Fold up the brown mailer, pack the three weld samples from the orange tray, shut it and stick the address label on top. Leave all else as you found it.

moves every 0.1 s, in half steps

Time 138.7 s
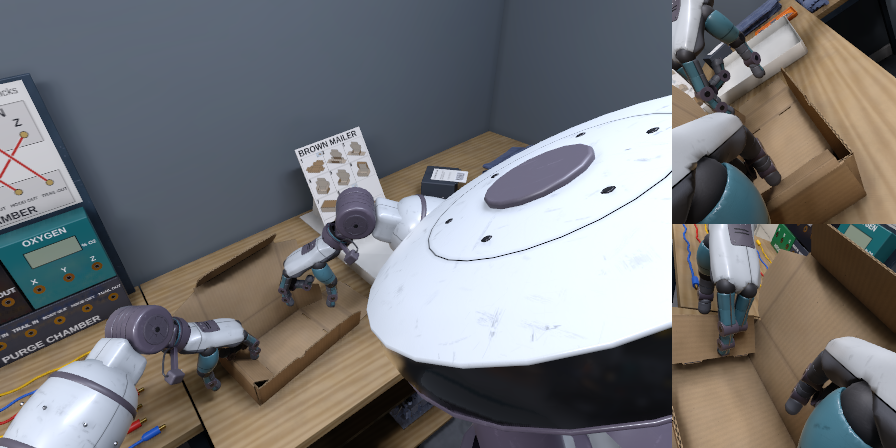C535 R466679427498600496401499511049t521511653i521606655m509554593e601661422 L426693391499600504428502431050t521486653i521388654m508445596e378651266

R515496519494508500500 L498564492488498495500m500499504
R532496538484518503500 L498560492m500500506
R549494553478526505500 Lm500499509
R555494557476528505500 Li501502501
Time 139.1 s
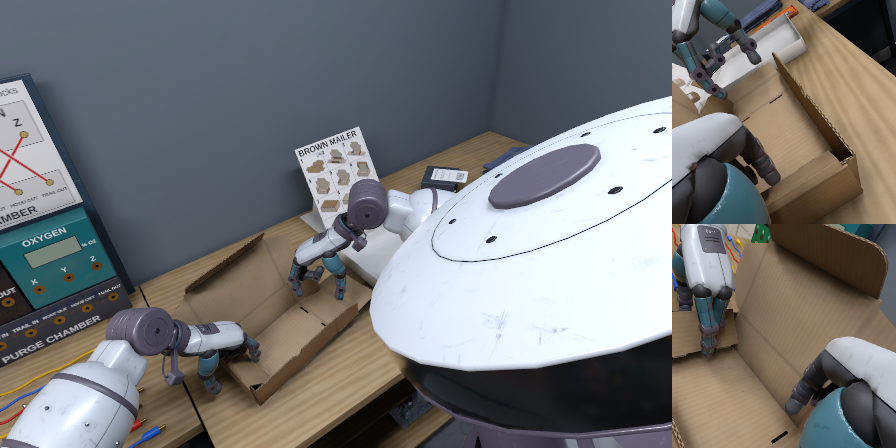C535 R472677432496599489402498520049t521511653i521606655m509554593e608660420 L426695391501600502429502430049t521486653i521387654m509447586e378652267

R545496550476528505500 Lm500497513
R530500536478528505500 Li501505501
R515506525478530505500 Lm499497516
R505508518478530507500 Li501506500m499496517
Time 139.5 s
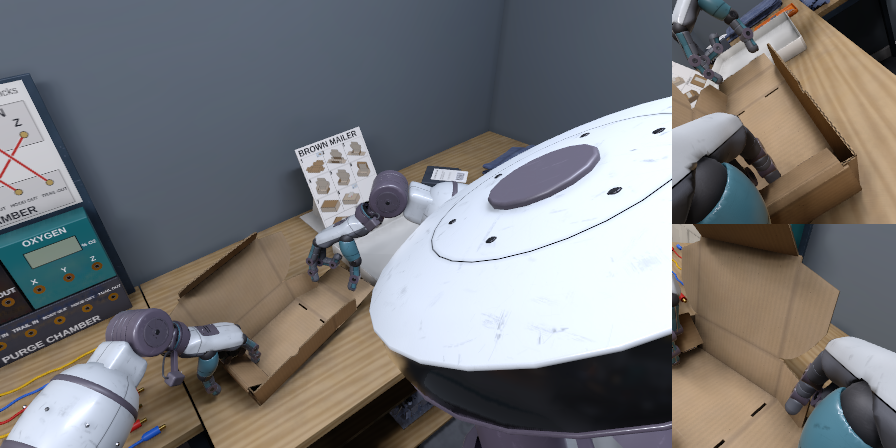C535 R480675440487595473409499542049t521510653i521606655m509554593e617659418 L426696391500600501429501430050t521486653i521386655m509447584e378652267

R501510514478528507500 Lm499496518
R499512512478528507500 Li501507501m499495519
R499512512478528507500 Li500507501m499495520
R499512512478528507500 Li500508501m499495521
